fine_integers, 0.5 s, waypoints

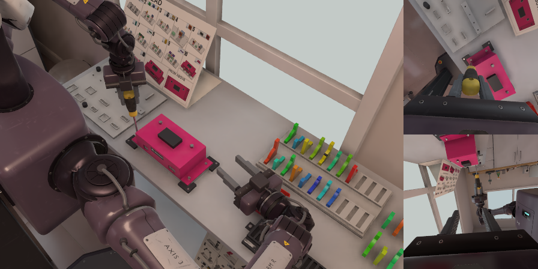R 374 -269 237, 14 99 -6, -99 14 4, 50. L 373 119 199, 0 0 -100, 80 -60 0, 31. Base. Camera -76 -599 1038, 46 44 -77, 69 -73 0
37402,-26886,23710,-11211,13467,11144,5026,37331,11887,19921,-28112,-14011,-9,3094,0,0,0

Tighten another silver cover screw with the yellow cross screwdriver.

37383,-26920,23676,-11209,13466,11148,5026,37435,11675,19879,-16155,-26901,-12,8,0,2,2
